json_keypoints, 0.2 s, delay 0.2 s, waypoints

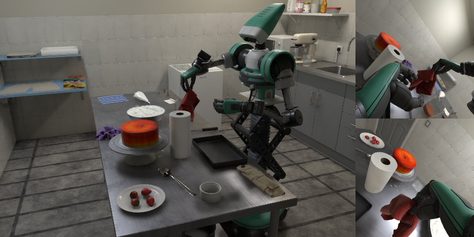R 514 56 1137, 7 1 -100, 98 17 7, 0, tips 15 38 125, 21 50 125, 4 48 126, -13 47 122, -28 49 109. L 400 248 1119, 0 -100 -9, -100 0 0, 45, tips 15 -17 124, 21 -77 125, 4 -76 125, -13 -77 122, -28 -80 109. Base. Camera 1141 1676 1594, -31 -89 -34, -94 33 -1
{"right": {"points": [505.8, 55.0, 1256.9, 504.4, 54.7, 1136.5, 524.1, 58.1, 1137.9], "thumb": [15.0, 37.9, 125.5], "index": [21.0, 49.5, 125.3], "middle": [4.5, 48.4, 126.1], "ring": [-12.9, 47.2, 121.9], "little": [-27.8, 48.6, 109.2]}, "left": {"points": [400.0, 367.8, 1129.3, 367.5, 248.3, 1118.7, 432.6, 248.3, 1118.8], "thumb": [15.1, -16.6, 124.3], "index": [21.2, -76.9, 125.5], "middle": [4.5, -76.4, 125.3], "ring": [-12.8, -77.2, 122.1], "little": [-27.9, -79.7, 109.0]}, "base": [0.0, 0.0, 0.000]}

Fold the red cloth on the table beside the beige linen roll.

{"right": {"points": [476.9, 49.4, 1295.0, 475.7, 49.7, 1174.6, 495.4, 53.1, 1176.0], "thumb": [16.9, 60.9, 116.6], "index": [20.0, 40.8, 121.4], "middle": [4.8, 41.7, 122.3], "ring": [-12.9, 47.2, 122.0], "little": [-27.7, 48.5, 109.2]}, "left": {"points": [400.3, 367.5, 1130.3, 367.7, 248.0, 1119.6, 433.0, 248.0, 1119.8], "thumb": [15.2, -16.5, 124.3], "index": [20.9, -76.7, 125.2], "middle": [4.0, -76.5, 125.5], "ring": [-12.6, -77.6, 122.3], "little": [-28.1, -79.0, 109.1]}, "base": [0.0, -0.6, 0.000]}
